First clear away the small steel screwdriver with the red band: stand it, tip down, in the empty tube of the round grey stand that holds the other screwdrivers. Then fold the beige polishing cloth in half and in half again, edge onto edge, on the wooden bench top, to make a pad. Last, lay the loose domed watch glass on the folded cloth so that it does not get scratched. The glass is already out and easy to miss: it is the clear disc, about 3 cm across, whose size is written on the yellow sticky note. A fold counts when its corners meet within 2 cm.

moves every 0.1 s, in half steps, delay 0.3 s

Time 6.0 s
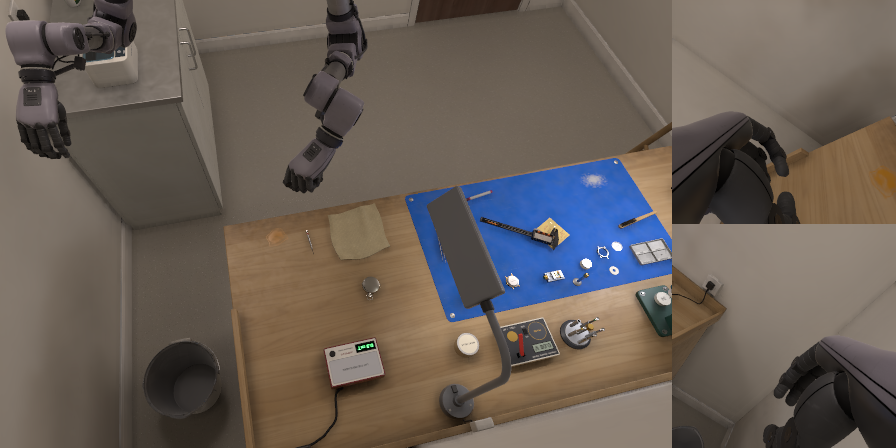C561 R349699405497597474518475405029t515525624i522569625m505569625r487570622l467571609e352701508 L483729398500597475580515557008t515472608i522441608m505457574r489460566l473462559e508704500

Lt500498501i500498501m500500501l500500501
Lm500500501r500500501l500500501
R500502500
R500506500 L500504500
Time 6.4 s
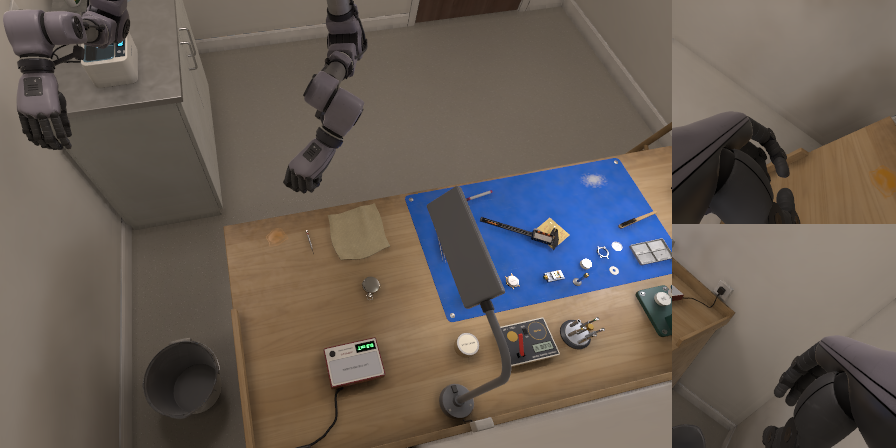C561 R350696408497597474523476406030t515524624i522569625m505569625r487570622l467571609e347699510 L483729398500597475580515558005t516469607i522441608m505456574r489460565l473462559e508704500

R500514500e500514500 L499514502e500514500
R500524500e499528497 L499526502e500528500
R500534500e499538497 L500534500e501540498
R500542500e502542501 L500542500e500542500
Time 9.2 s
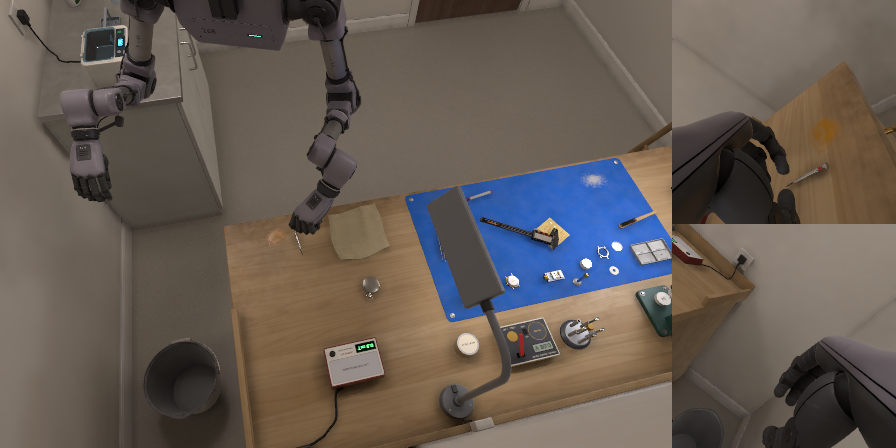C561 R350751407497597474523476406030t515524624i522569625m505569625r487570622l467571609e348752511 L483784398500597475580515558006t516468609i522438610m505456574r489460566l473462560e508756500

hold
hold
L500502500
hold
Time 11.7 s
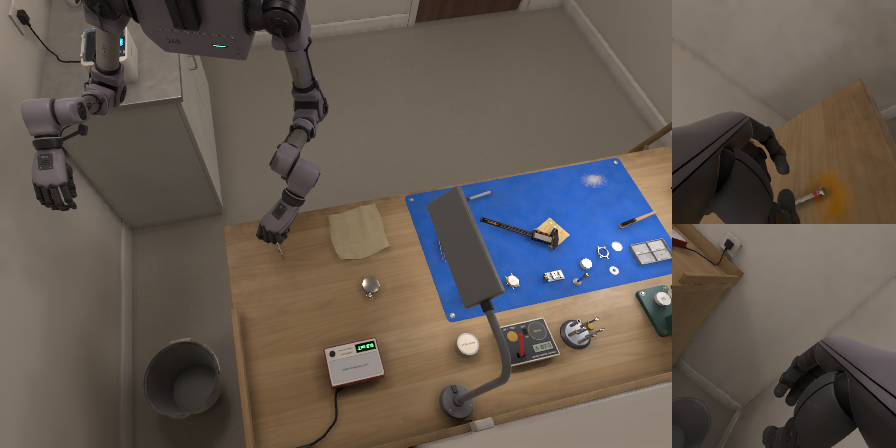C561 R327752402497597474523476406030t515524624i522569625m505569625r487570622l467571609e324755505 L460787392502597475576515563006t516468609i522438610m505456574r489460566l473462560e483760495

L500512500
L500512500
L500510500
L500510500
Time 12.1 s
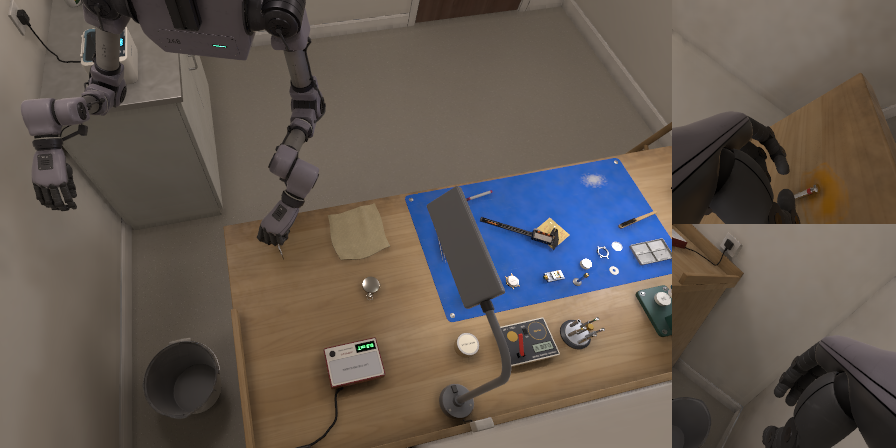C561 R327752402497597474523476406030t515524624i522569625m505569625r487570622l467571609e324755505 L460790392502597475574515565006t516468609i522438610m505456574r489460566l473462560e480761497

L500512500
L500512500
L500512500
L500510500
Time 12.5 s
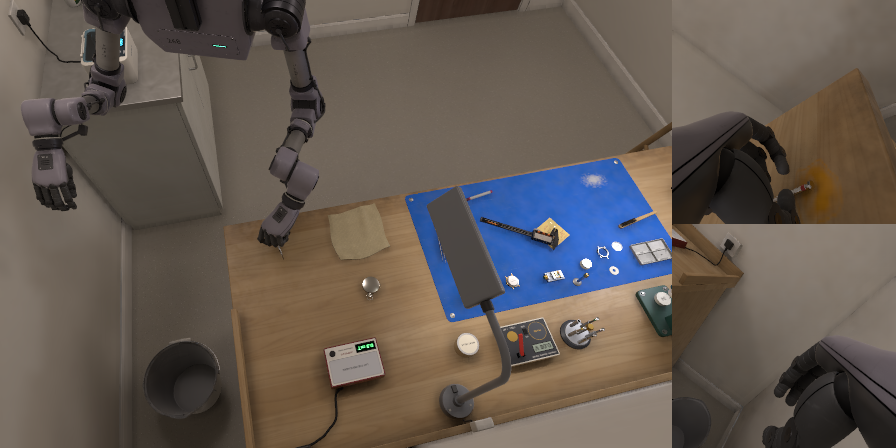C561 R327752402497597474523476406030t515524624i522569625m505569625r487570622l467571609e324755505 L460792392502597475574515565006t516468609i522438610m505456574r489460566l473462560e480761497

L500508500
L500508500
L500508500
L500508500
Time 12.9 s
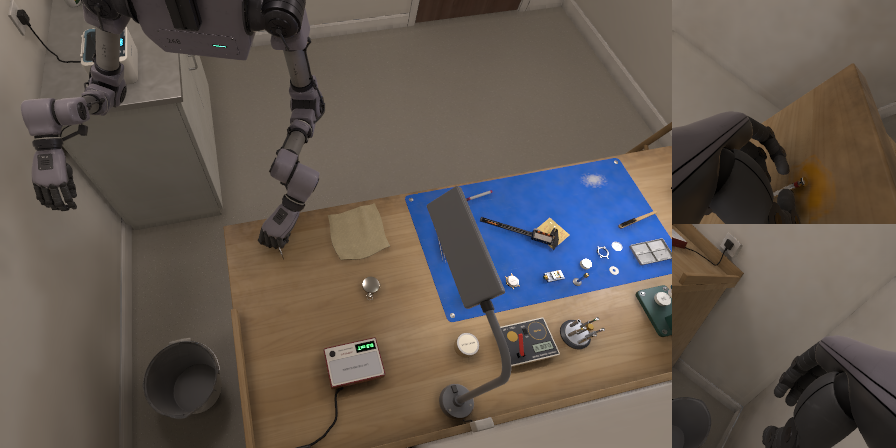C561 R327752402497597474523476406030t515524624i522569625m505569625r487570622l467571609e324755505 L460794392502597475574515565006t516468609i522438610m505456574r489460566l473462560e480761498

L500506500
L500500500
Lt500501500
hold
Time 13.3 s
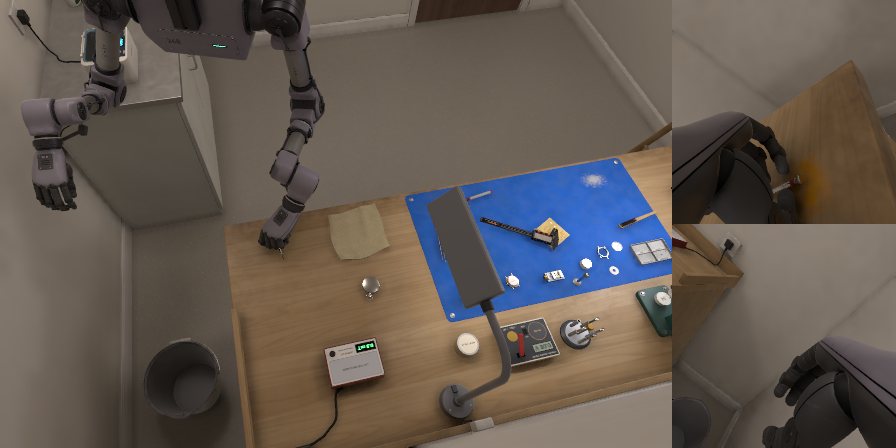C561 R328752402497597474523476406030t515524624i522569625m505569625r487570622l467571609e324755505 L460796392502597475575515565005t516468608i522438610m505456574r489460566l473462560e480761498

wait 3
Lt500499500i500501500
Lt500495500i500505500
hold
Li500505500
Lt500497500i500506500
hold
Lt500497500i500505499
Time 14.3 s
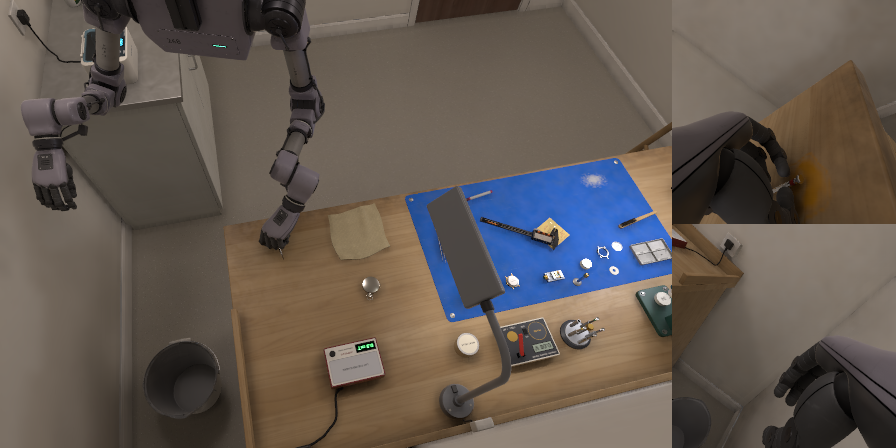C561 R327752402497597474523476406030t515524624i522569625m505569625r487570622l467571609e324755505 L460796392502597475575515565001t516465608i522442610m505456574r489460566l473462560e480761498

Lt500496500
L500502500t500501499i500501499
Lt501498498i500503498m500500499r500500499l500500499
Lt501496497i500506496m500500497r500500497l500500497
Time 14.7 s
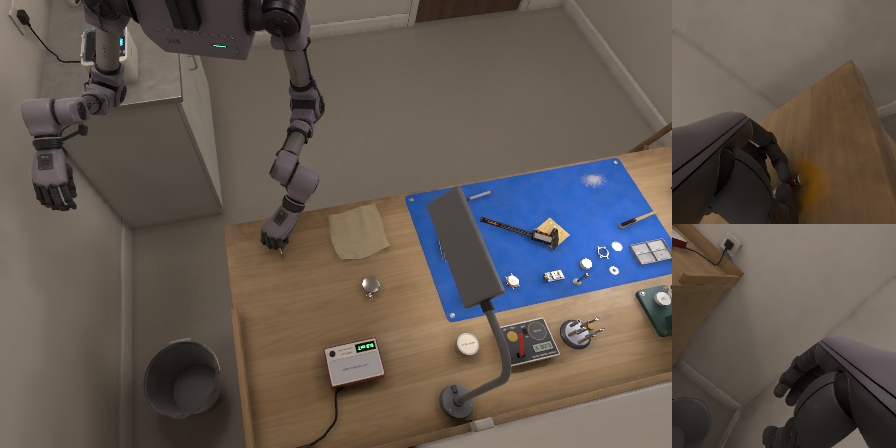C561 R327752402497597474523476406030t515524624i522569625m505569625r487570622l467571609e324755505 L460796392502597475575515565000t516463609i521448610m505456574r489460566l473462560e480761498

Lt501495498
Lm500500497r500500497
Lm500500497r500500497l500500498
L500496500m500500497l500500498
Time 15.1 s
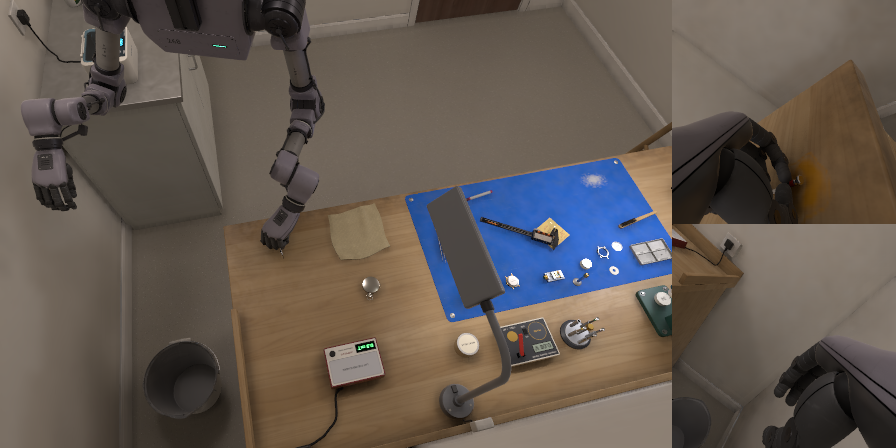C561 R327752402497597474523476406030t515524624i522569625m505569625r487570622l467571609e324755505 L460796392502597475575515565000t516463608i521448609m505456572r489460564l473462558e480761498

L500490500m500500497r500500497l500500498
L500484500t501494497m500500497r500499497l500500498
L500482500
L500480500m500500497r500499498l500499498
L500478500
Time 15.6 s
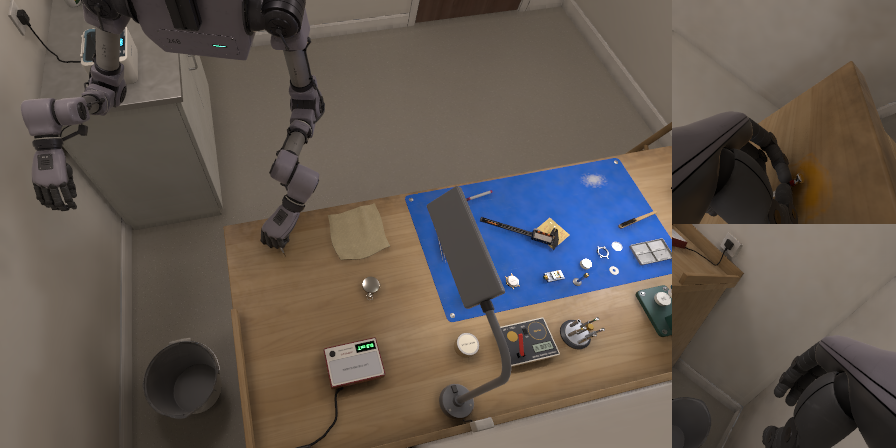C561 R327752402497597474523476406030t515524624i522569625m505569625r487570622l467571609e324755505 L460795392502597475574515565000t516463608i521449609m505456568r489460560l473462555e480761498

L500476500m500500497r500499498l500499498
L500472500
L500474500
L500478500m500499499r500499499l500499499
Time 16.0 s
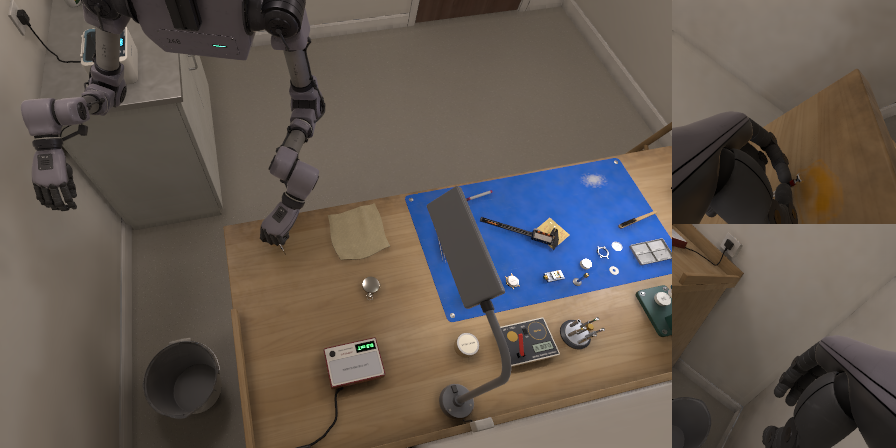C561 R327752402497597474523476406030t515524624i522569625m505569625r487570622l467571609e324755505 L460791392502597475575515565000t516463608i521449609m505456565r488459557l473462553e480761497

L500486500
L500494500
hold
hold
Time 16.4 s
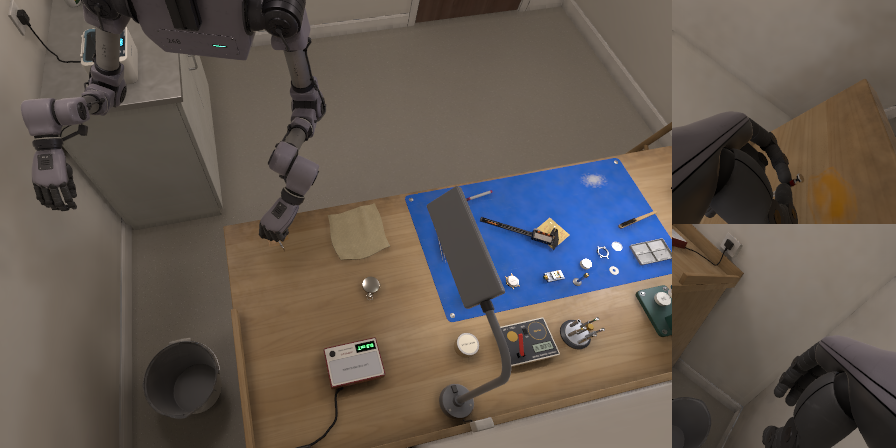C561 R327752402497597474523476406030t515524624i522569625m505569625r487570622l467571609e324755505 L460785392502597475574515565000t516463608i521449609m505456563r488458556l473461551e481761496

L500484500496500500500
L501466498490502501500
L503458490483504509500
L506454481480504519500
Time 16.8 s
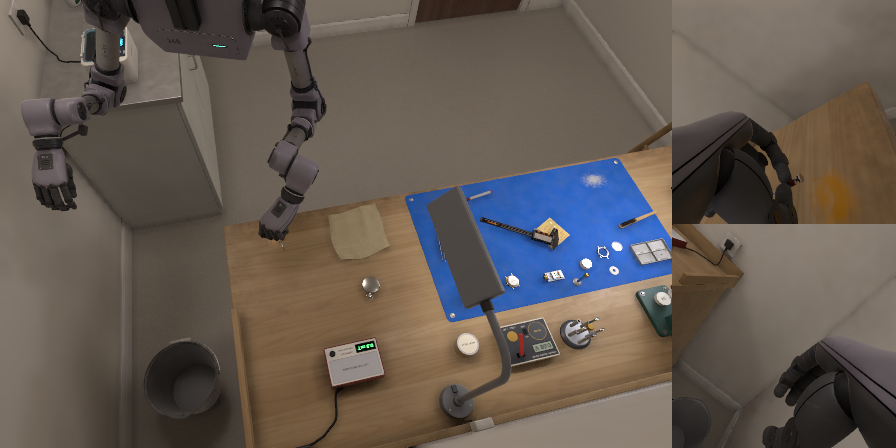C561 R327752402497597474523476406030t515524624i522569625m505569625r487570622l467571609e324755505 L460785392502597475574515565000t516463608i521449609m505455562r488457555l472460551e481761496

L511450472480504532500
L517444466479504541500
L529444464485498549500
L539442462491492554500
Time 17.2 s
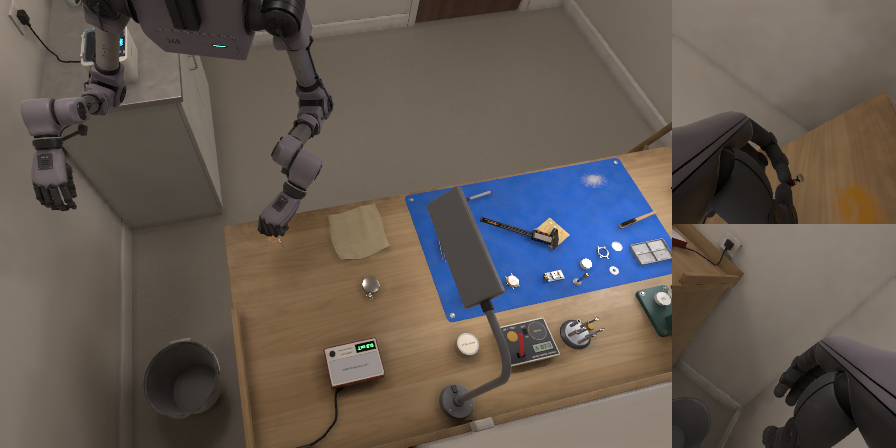C561 R327752402497597474523476406030t515524624i522569625m505569625r487570622l467571609e324755505 L460776390496594465574526561000t516463608i521449609m505455562r488457555l472460551e489759497

L547448464497486555500
L552454467499482555500
L558464470503476552500
L564470471502470547500
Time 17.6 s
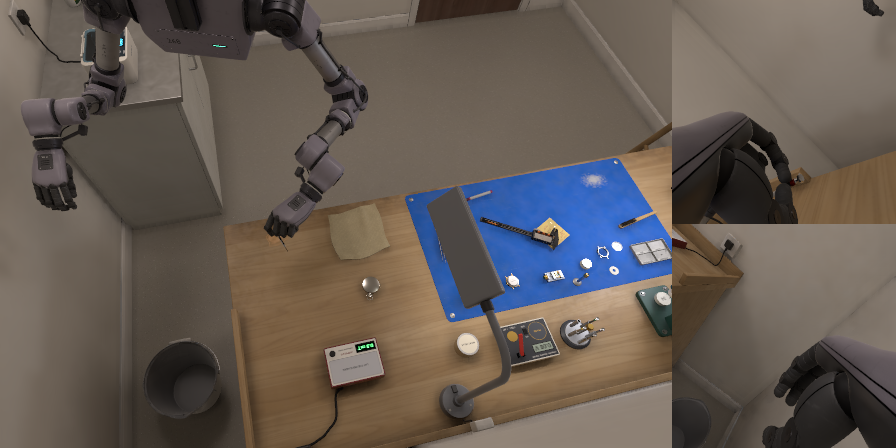C561 R328752402497597474523476406030t515524624i522569625m505569625r487570622l467571609e324755505 L464764382467583455560556558000t515463608i521449609m505455562r488457555l472460551e516747494

L574476470494464540500
L582480472484460532500
L582486477483456531500
L571492482484458532500
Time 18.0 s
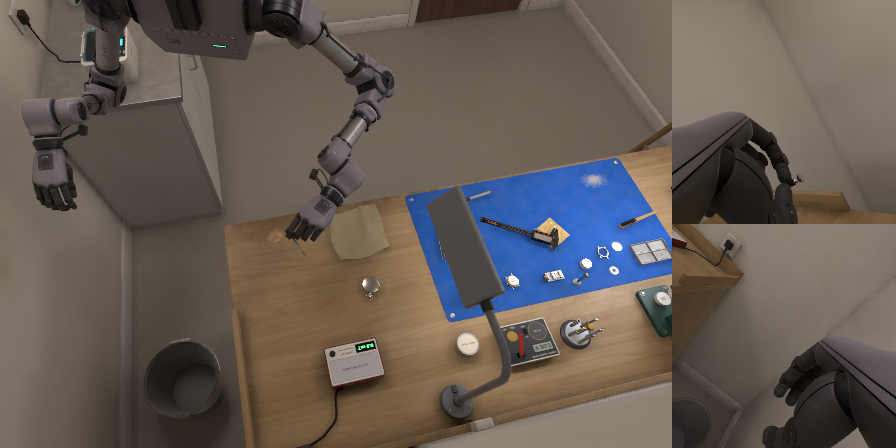C561 R328752402497597474523476406030t515524624i522569625m505569625r487570622l467571609e324755505 L476754375446566448525571566000t515463608i521449609m505455562r488457555l472460551e532733493

L564498487487460536500
L555502492489462540500
L550504493491464541500
L545504493491464541500
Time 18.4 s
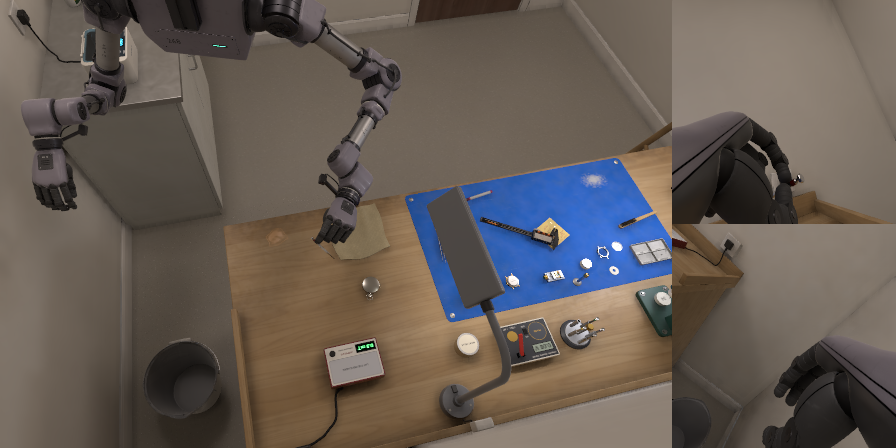C561 R328752402497597474523476406030t515524624i522569625m505569625r487570622l467571609e324755505 L493750369451547426487579559000t515463608i521449609m505455562r488457555l472460551e535730495

L544506495490464543500
L543506496490464543500
L543508496490464543500
L543510496491464541500
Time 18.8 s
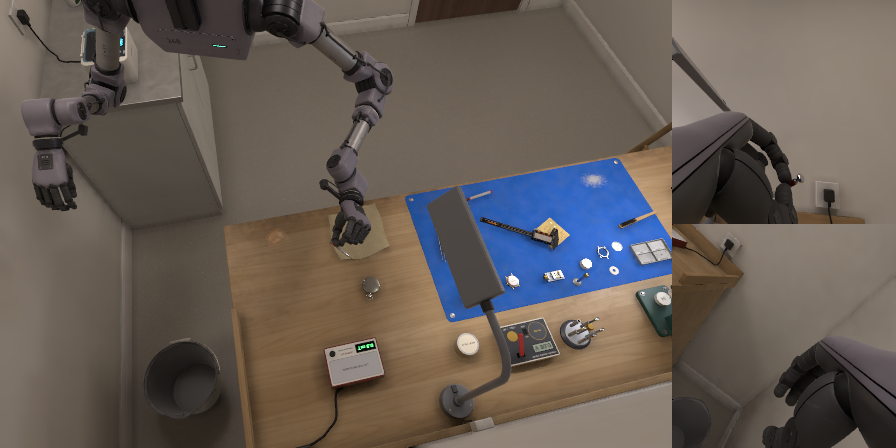C561 R328752402497597474523476406030t515524624i522569625m505569625r487570622l467571609e324755505 L505750367462528412449573545000t515463608i521449609m505455562r488457555l472460551e529736497

L542510498491464541500
L544510499491464541500
L546512500490462538500
L546512500490462538500
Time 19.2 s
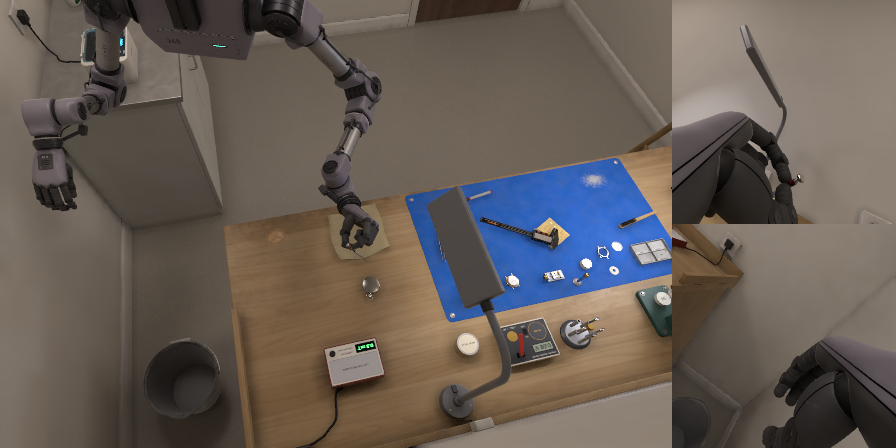C561 R327752402497597474523476406030t515524624i522569625m505569625r487570622l467571609e325755505 L515751366480512403420555523000t515463608i521449609m505455562r488457555l472460551e522743495

L545514502492460539500
L545516505493460537500
L547518506495458538500
L544518506496458537500
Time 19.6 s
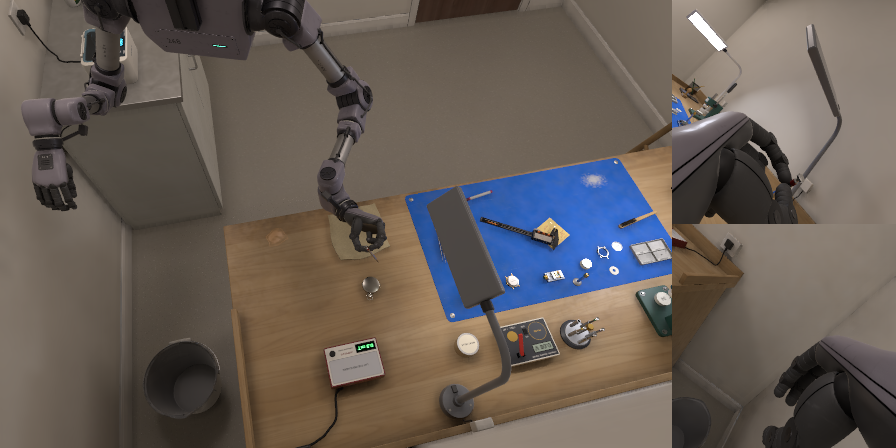C561 R327752402497597474523476406030t515524624i522569625m505569625r487570622l467571609e325755505 L526753366505502400404529496000t515463608i521449609m505455562r488457555l472460551e516747490

L542514507498458533500
L537514507497462530500
L530512508500468525500
L524510506501472519500
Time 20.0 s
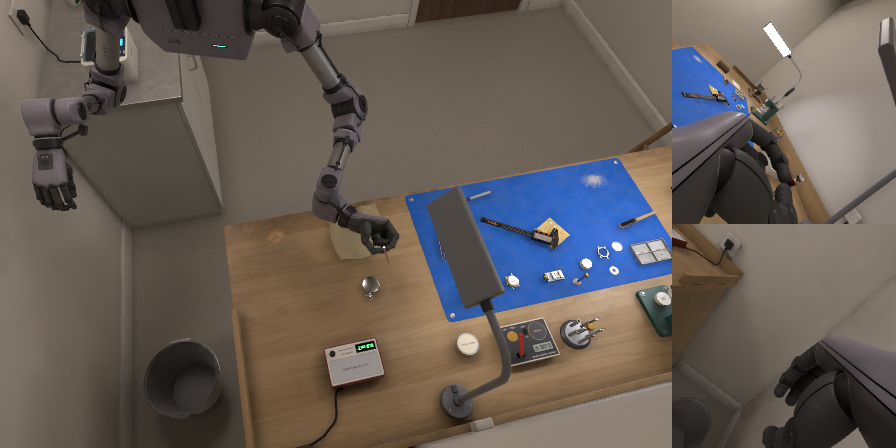C561 R327752402497597474523476406030t515524624i522569625m505569625r487570622l467571609e325755505 L536757367534503406406502466000t515463608i521449609m505455562r488457555l472460551e512749482

L518506505501478514500
L510504503500486512500
L506502501
hold
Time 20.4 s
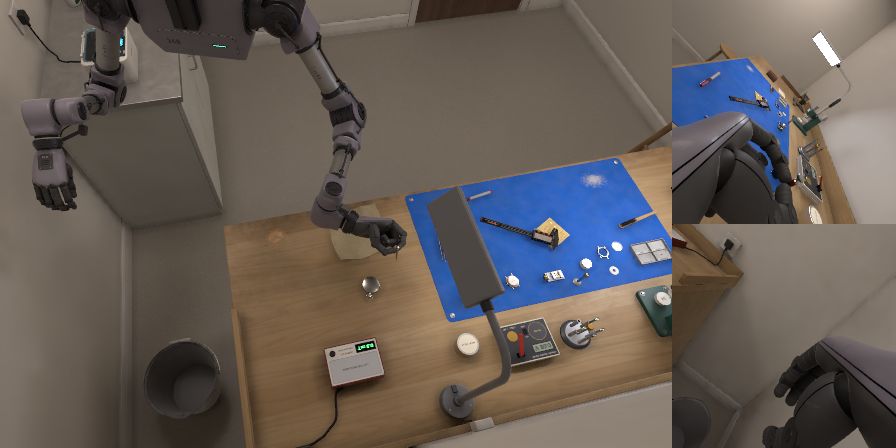C561 R328752402497597474523476406030t515524624i522569625m505569625r487570622l467571609e325755505 L544760369554511417418485445000t515463608i521449609m505455562r488457555l472460551e511748474

L502500501500498500500
hold
hold
hold
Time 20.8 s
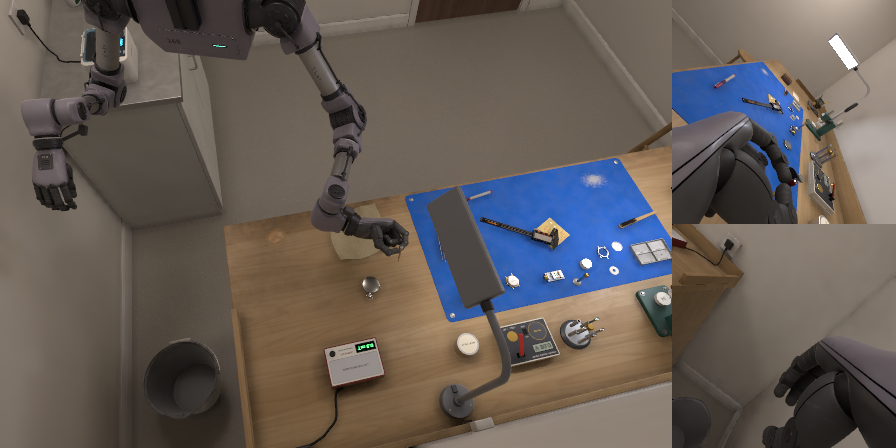C561 R328752402497597474523476406030t515524624i522569625m505569625r487570622l467571609e324755505 L546760370559514420423481440000t515463608i521449609m505455562r488457555l472460551e511747471

B500504500
Lt502493496i500505498l500499500 B501512500
L503498499 B502521500
B502530500
B502538500
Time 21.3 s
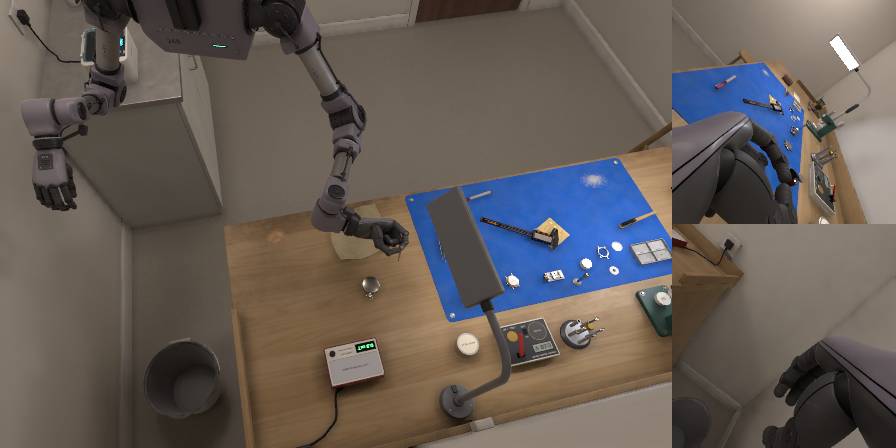C561 R328752402497597474523476406030t515524624i522569625m505569625r487570622l467571609e325755504 L546761370560514421423481439000t515463608i521449609m505455562r488457555l472460551e511747471

B503545499
B503552499
Lt500496499i500506496 B504558499
B504562500
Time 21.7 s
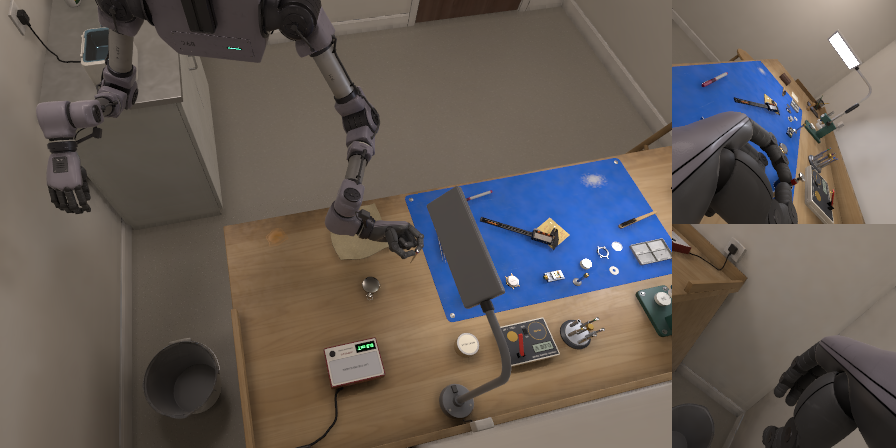C561 R339752399497597474523476406030t515524624i522569625m505569625r487570622l467571609e337755502 L558760368560514421423481439000t516462607i521448611m505455562r488457555l472459551e523747469

B504565500
B505569499
B505571499
B505571499
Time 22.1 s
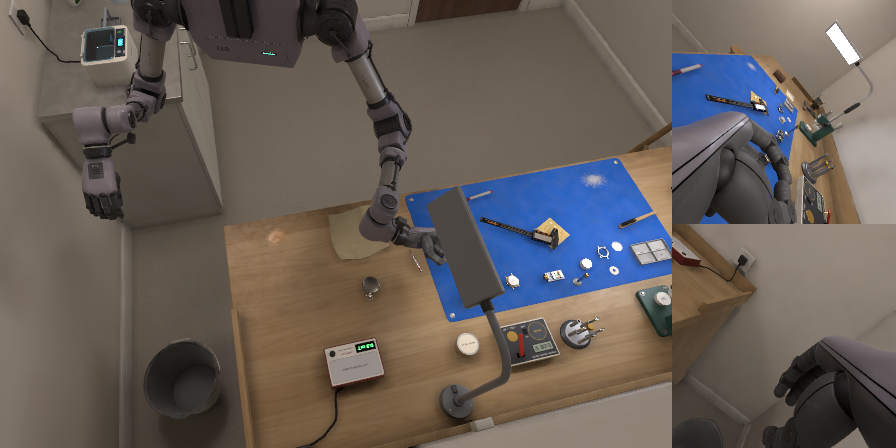C561 R363752395497597474522476406030t515524624i522569625m505569625r487570622l467571609e360755498 L581760363559514421423481439000t516460607i521451609m505455562r488457555l472459551e547747464

Lt500500501i500502499r500500501 B504571500
Li500501499m500500502r500501502l500501502 B504570500
Lm500501504r500501503 B505568499
Lr500501503l500501503 B505564499
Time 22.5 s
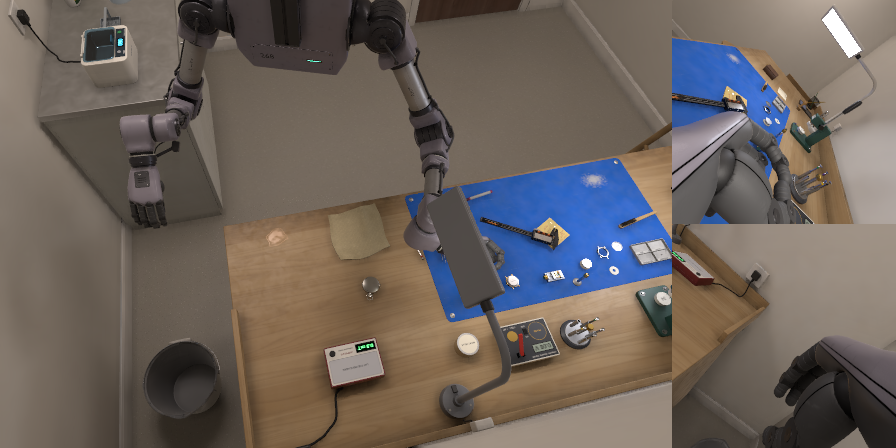C561 R392752389497597474522476406030t515524624i522569625m505569625r487570622l467571609e390755492 L611760356559514421423481439000t515460607i521451609m505455562r488457555l472459551e576747458

Lm500500503l500501502 B504559499
Lm500500502r500501502 B503554500
B503546500
B503539500
